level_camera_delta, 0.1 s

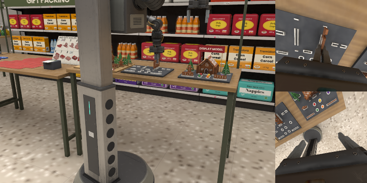R 367 37 1539, 0 100 0, 76 0 -65, 110. L 151 358 1905, 0 100 0, 91 0 -42, 5. Base. Camera 1285, 0 31 95, 100 0 0

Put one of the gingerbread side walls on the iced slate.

R500500500 L499500500500500500495 B500500500
